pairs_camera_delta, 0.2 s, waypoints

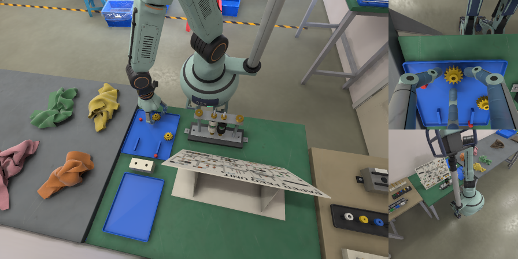R -181 -66 832, 3 47 88, 75 57 -33, 49, tips 0 -33 147, 28 16 147, -28 16 147. Base. Camera 1484, -3 -48 -88

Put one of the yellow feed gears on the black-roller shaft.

position x=+0 y=+6 z=+10 rotation rx=-0.1 ry=-0.1 rz=+0.1 grip=+1 thumb thumb_x=+0 thumb_y=+0 thumb_z=+0 index index_x=+1 index_y=+0 index_z=+0 middle middle_x=+0 middle_y=+0 middle_z=+0 | base forward=+0 left=+0 turn_left=+0.0
